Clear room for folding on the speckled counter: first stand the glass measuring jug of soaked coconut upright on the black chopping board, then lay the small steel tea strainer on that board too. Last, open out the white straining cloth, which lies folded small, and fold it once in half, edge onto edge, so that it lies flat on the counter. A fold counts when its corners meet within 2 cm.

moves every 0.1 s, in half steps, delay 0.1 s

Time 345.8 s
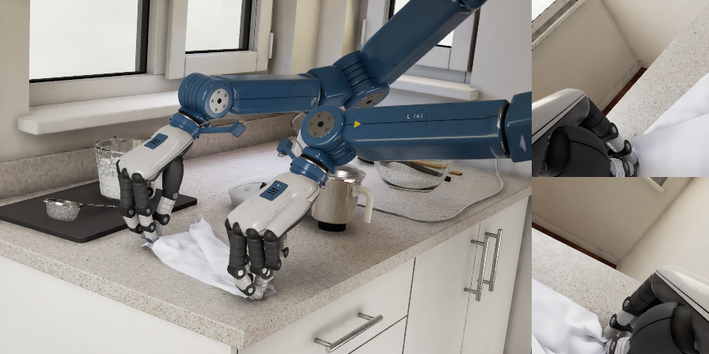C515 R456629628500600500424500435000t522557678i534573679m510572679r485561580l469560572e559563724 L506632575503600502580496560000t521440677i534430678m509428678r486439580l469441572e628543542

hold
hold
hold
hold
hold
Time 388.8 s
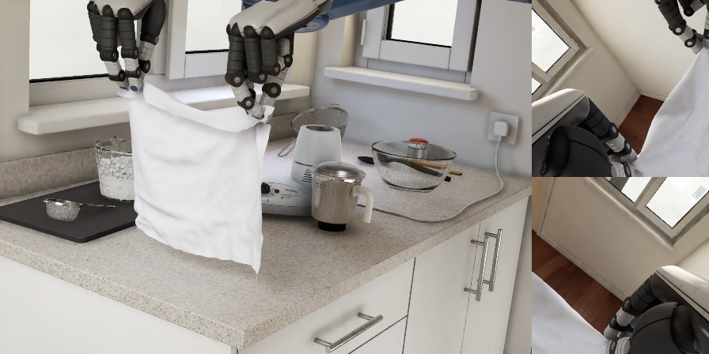C515 R447555608500600500447500415000t521556678i534572678m509572679r485561580l469559572e524522722 L501556568500600500589500546000t521445678i534429678m509427679r486439579l469440572e624499519

hold
hold
hold
hold
hold
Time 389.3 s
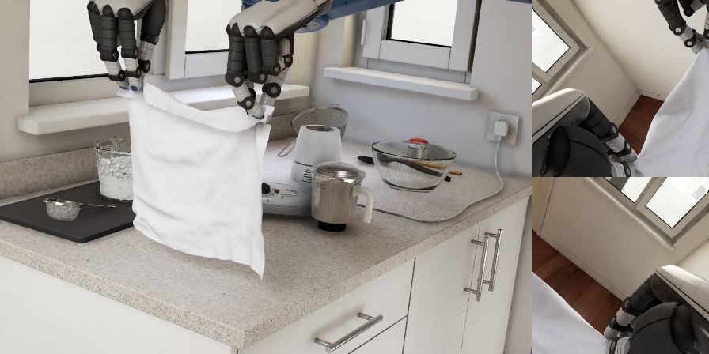C515 R447555608500600500447500415000t521556678i534572678m509572679r485561580l469559572e524522722 L501556568500600500589500546000t521445678i534429678m509427679r486439579l469440572e624499519

hold
hold
hold
hold
hold
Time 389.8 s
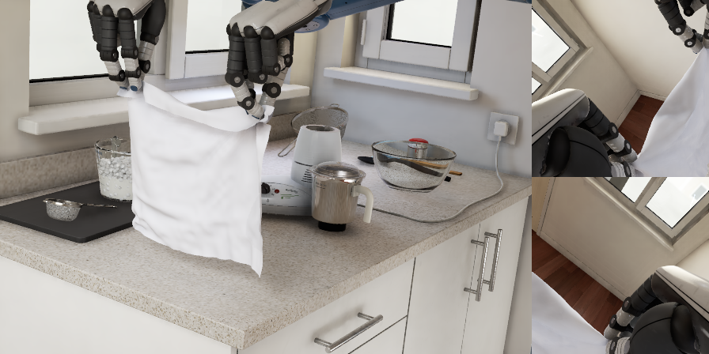C515 R447555608500600500447500415000t521556678i534572678m509572679r485561580l469559572e524522722 L501556568500600500589500546000t521445678i534429678m509427679r486439579l469440572e624499519

hold
hold
hold
hold
hold
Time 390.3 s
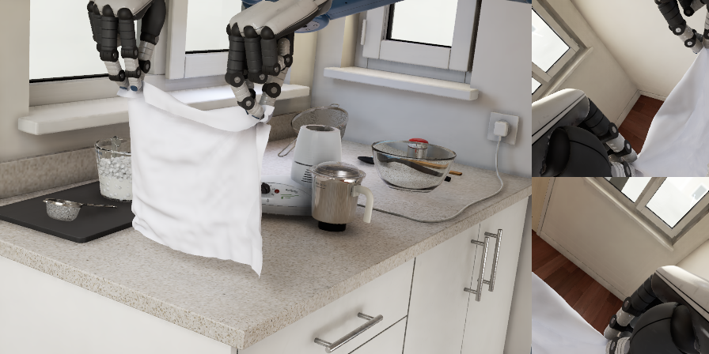C515 R447555608500600500447500415000t521556678i534572678m509572679r485561580l469559572e524522722 L501556568500600500589500546000t521445678i534429678m509427679r486439579l469440572e624499519

hold
hold
hold
hold
hold
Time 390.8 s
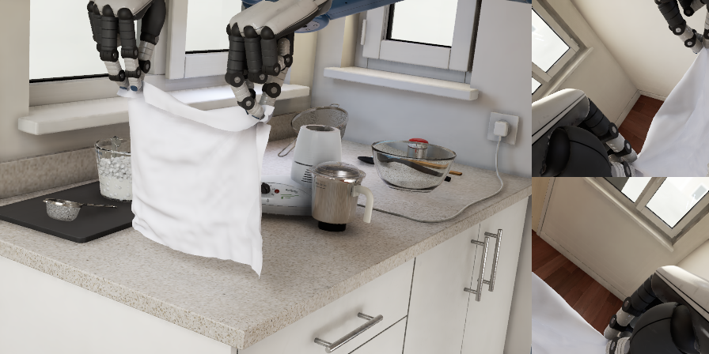C515 R447555608500600500447500415000t521556678i534572678m509572679r485561580l469559572e524522722 L501556568500600500589500546000t521445678i534429678m509427679r486439579l469440572e624499519

hold
hold
hold
hold
hold
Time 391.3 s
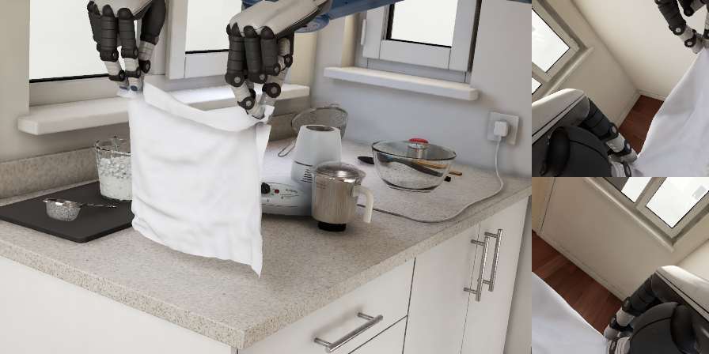C515 R447555608500600500447500415000t521556678i534572678m509572679r485561580l469559572e524522722 L501556568500600500589500546000t521445678i534429678m509427679r486439579l469440572e624499519

hold
hold
hold
hold
hold
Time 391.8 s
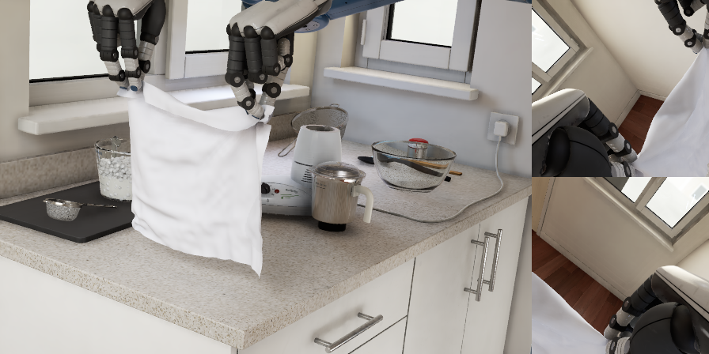C515 R447555608500600500447500415000t521556678i534572678m509572679r485561580l469559572e524522722 L501556568500600500589500546000t521445678i534429678m509427679r486439579l469440572e624499519

hold
hold
hold
hold
hold
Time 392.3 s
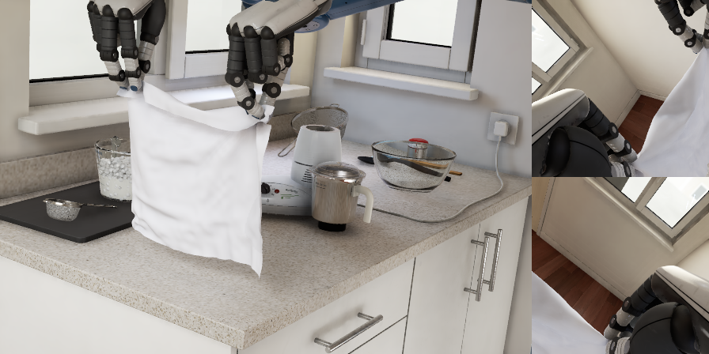C515 R447555608500600500447500415000t521556678i534572678m509572679r485561580l469559572e524522722 L501556568500600500589500546000t521445678i534429678m509427679r486439579l469440572e624499519

hold
hold
hold
hold
hold
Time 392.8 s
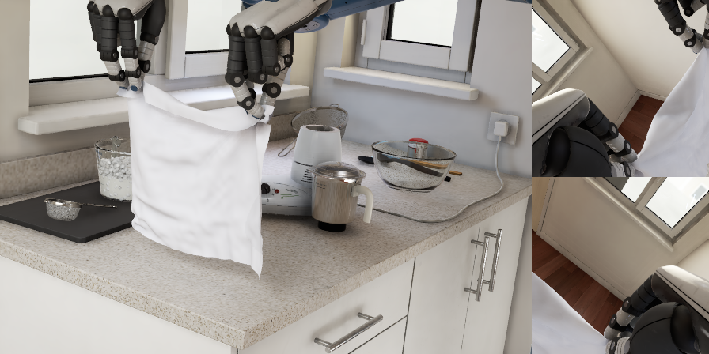C515 R447555608500600500447500415000t521556678i534572678m509572679r485561580l469559572e524522722 L501556568500600500589500546000t521445678i534429678m509427679r486439579l469440572e624499519

hold
hold
hold
hold
hold
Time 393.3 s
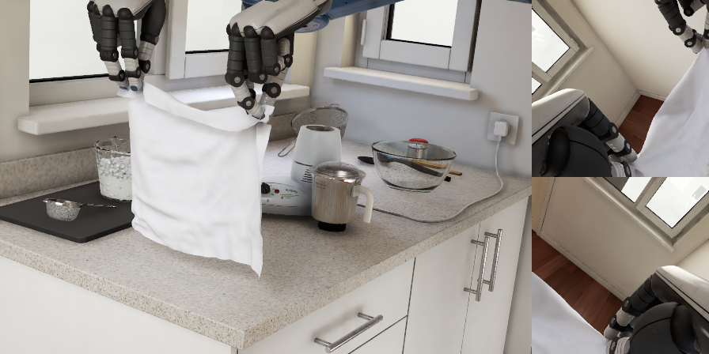C515 R447555608500600500447500415000t521556678i534572678m509572679r485561580l469559572e524522722 L501556568500600500589500546000t521445678i534429678m509427679r486439579l469440572e624499519

hold
hold
hold
hold
hold
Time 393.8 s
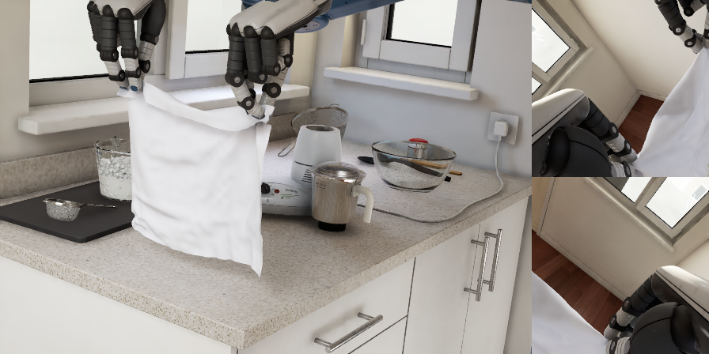C515 R447555608500600500447500415000t521556678i534572678m509572679r485561580l469559572e524522722 L501556568500600500589500546000t521445678i534429678m509427679r486439579l469440572e624499519

hold
hold
hold
hold
hold
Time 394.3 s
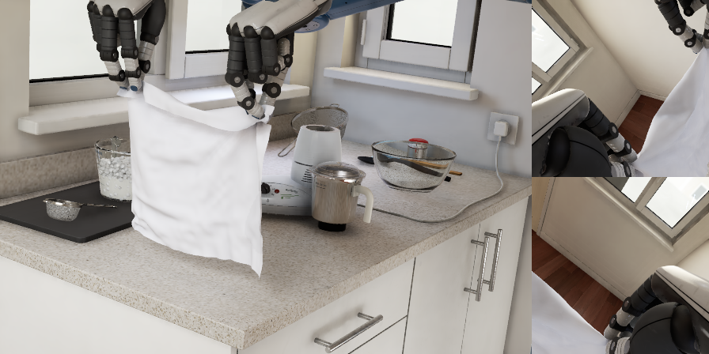C515 R447555608500600500447500415000t521556678i534572678m509572679r485561580l469559572e524522722 L501556568500600500589500546000t521445678i534429678m509427679r486439579l469440572e624499519

hold
hold
hold
hold
hold
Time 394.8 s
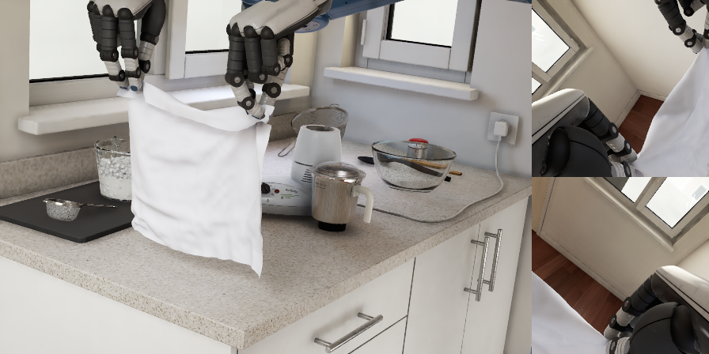C515 R447555608500600500447500415000t521556678i534572678m509572679r485561580l469559572e524522722 L501556568500600500589500546000t521445678i534429678m509427679r486439579l469440572e624499519

hold
hold
hold
hold
hold
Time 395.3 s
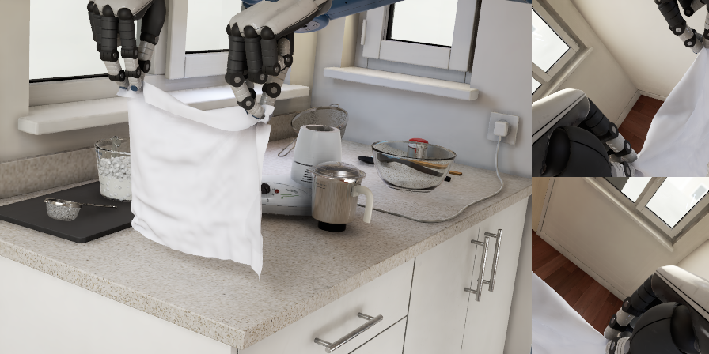C515 R447555608500600500447500415000t521556678i534572678m509572679r485561580l469559572e524522722 L501556568500600500589500546000t521445678i534429678m509427679r486439579l469440572e624499519

hold
hold
hold
hold
hold
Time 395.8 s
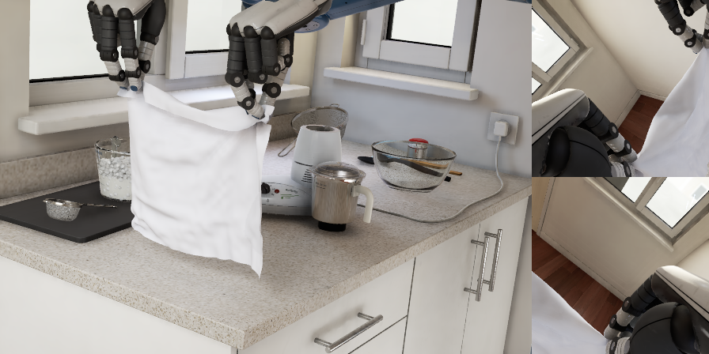C515 R447555608500600500447500415000t521556678i534572678m509572679r485561580l469559572e524522722 L501556568500600500589500546000t521445678i534429678m509427679r486439579l469440572e624499519

hold
hold
hold
hold
hold
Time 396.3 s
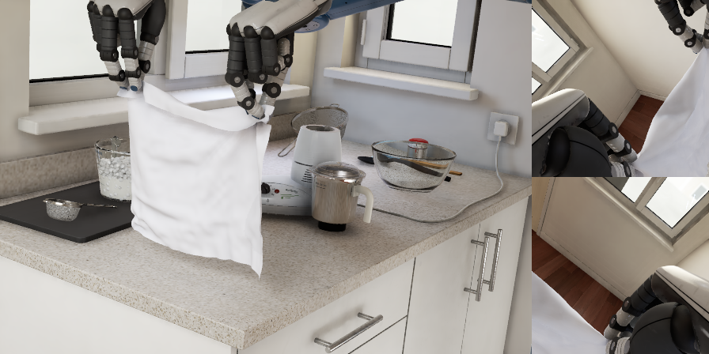C515 R447555608500600500447500415000t521556678i534572678m509572679r485561580l469559572e524522722 L501556568500600500589500546000t521445678i534429678m509427679r486439579l469440572e624499519

hold
hold
hold
hold
hold
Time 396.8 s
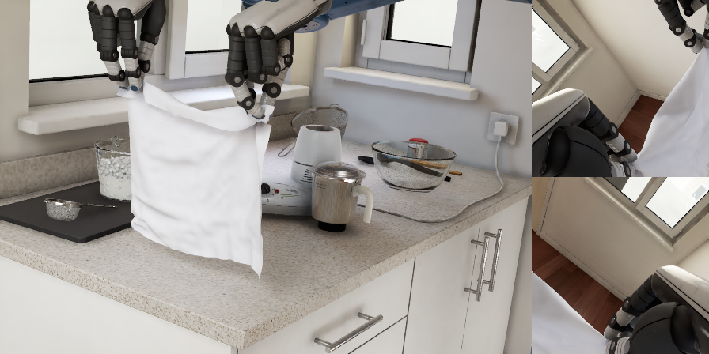C515 R447555608500600500447500415000t521556678i534572678m509572679r485561580l469559572e524522722 L501556568500600500589500546000t521445678i534429678m509427679r486439579l469440572e624499519

hold
hold
hold
hold
hold
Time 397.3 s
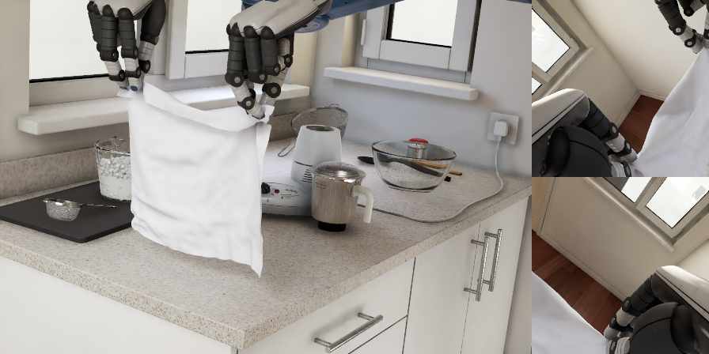C515 R447555608500600500447500415000t521556678i534572678m509572679r485561580l469559572e524522722 L501556568500600500589500546000t521445678i534429678m509427679r486439579l469440572e624499519

hold
hold
hold
hold
hold
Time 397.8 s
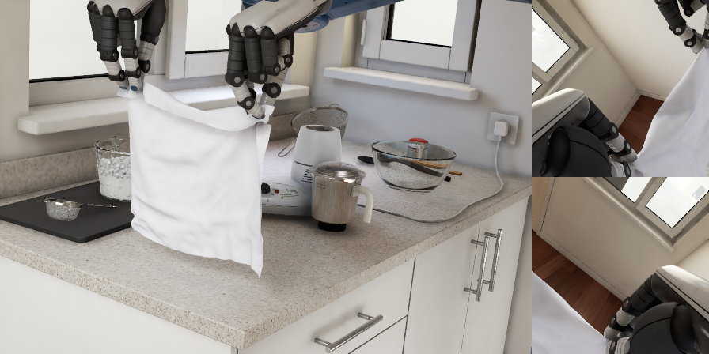C515 R447555608500600500447500415000t521556678i534572678m509572679r485561580l469559572e524522722 L501556568500600500589500546000t521445678i534429678m509427679r486439579l469440572e624499519

R495498489 L496496491
R485498475 L488498476
R474498463500500500500 L480502464
R471502458e462438471 L477506458
R471504460e467454469 L478508460
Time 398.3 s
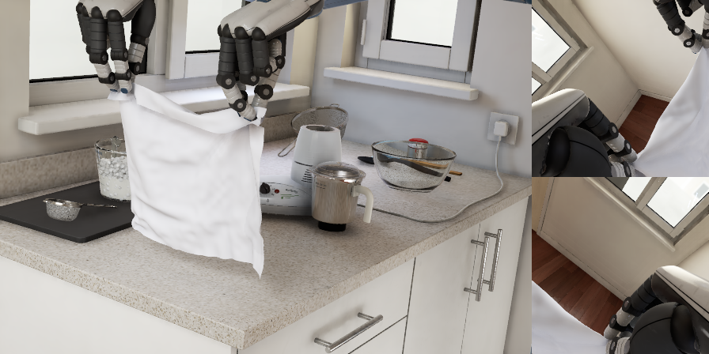C515 R443556602501600501448501415000t521556678i534572678m509572679r485561580l469559572e519516719 L498556562501600500589499546000t521445678i534429678m509427679r486439579l469440572e624499519

R475508467e479506460 L481510468
R486516477e491540463 L491514480
R495522489 L498520492
R508526506 L509526504
R518526520 L518528516
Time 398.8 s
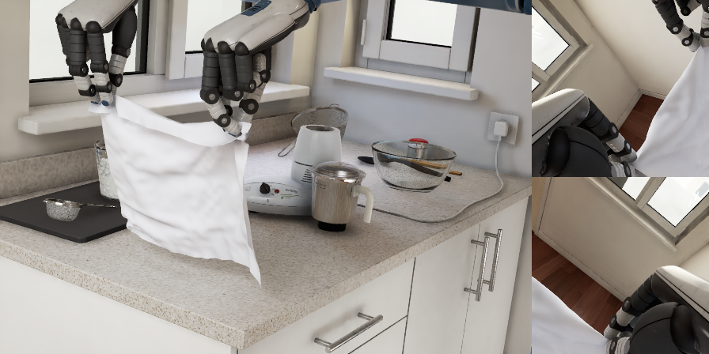C515 R437561596501600500448501415000t521556678i534572678m509572679r485561580l469559572e515513712 L493561556501600500589499546000t521445678i534429678m509427679r486439579l469440572e624501520

R526528529e520522522 L526530529
R529532534e527550516 L529532534
R530538538e533562516 L530536536
R533542539 L530540538
R533540541 L532542544500502500500e497520511
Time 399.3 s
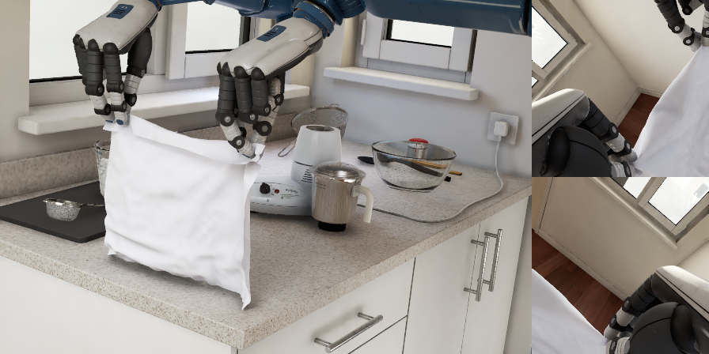C515 R443570604499600499447499415000t521556678i534572678m509572679r485561580l469559572e521521719 L500571564500600500589500546000t521445678i534429678m509427679r486439579l469440572e626507519

R534540543 L532540545e495520514
R538542544 L535540547500502498500
R538544546 L537542548e501540518
R539544548 L538542550502502500500e506564523
R539544550 L538544550e506564525
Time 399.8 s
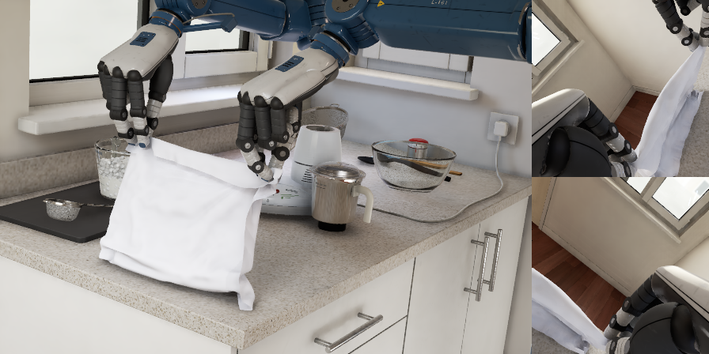C515 R452582616499600499447499415000t521556678i534572678m509572679r485561580l469559572e534532728 L508583576500600500589500545000t521445678i534429678m509427679r486439579l469440572e627514520

R540546552 L540546552500504500500e509568529
R542548551 L540548554e511572534
R542550553 L541552556e511566534
R540552554 L541552556500502498500e514570540
R538554552 L540552554e517574543
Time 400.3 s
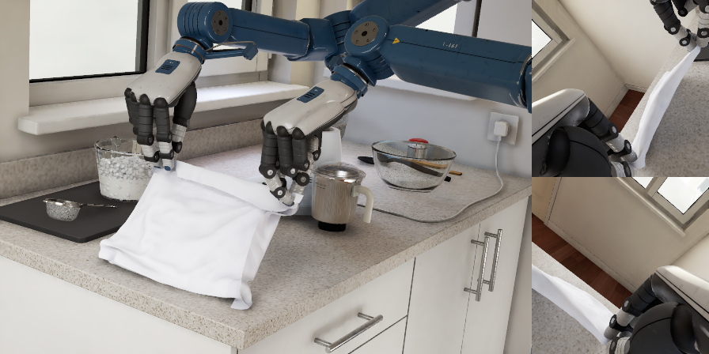C515 R462596630499600499447499415000t521556678i534572678m509572679r485561580l469559572e550542737 L518596590499600500590501543000t521445678i534429678m509427679r486439579l469440572e631532526

R540554552 L540554552500502500500e524580546
R539552550 L539554550e526574545
R538552546 L539552548500502500500e529574550
R536550544 L537550546e527566551
R536548544 L536550544500502500500e530566554
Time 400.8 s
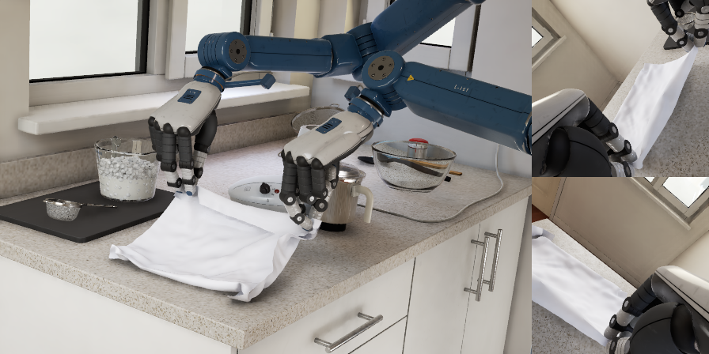C515 R472611643500600500447499415000t521556678i534572678m509572679r485561580l469559572e566548743 L528610604500600500591500541000t521445678i534429678m509427679r486439579l469440572e639553537

R536546544 L534548545e529556550
R538544544 L534544545e526548545
R536540544502500500500 L534540545500502500500e521540540
R534538543 L534538545e509522527
R531532540 L531532542e492496508
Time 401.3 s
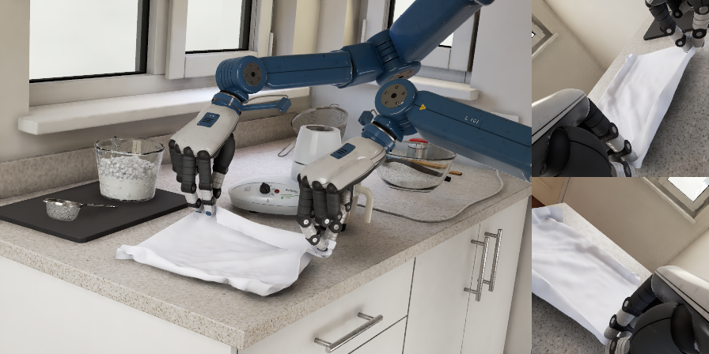C515 R480622654500600500447500415000t521556678i534572678m509572679r485561580l469559572e580550748 L536622614500600500592500540000t521445678i534429678m509427679r486439579l469440572e647568548

R530528536 L528528536e481482499
R524520529 L523522527e481482499
R518514522 L520516522e484486500
R512506514 L514508513e488490503
hold
